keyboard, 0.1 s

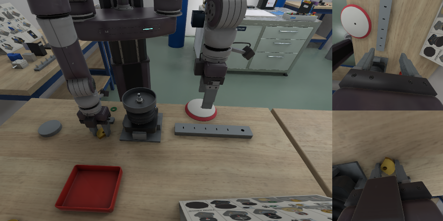R -249 487 390, 0 100 0, -100 0 5, 40. L 125 286 374, 0 100 0, -5 0 -100, 70. Base. Camera 499, 1 68 73, 100 -2 0

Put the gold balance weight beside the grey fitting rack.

R> f1 z14
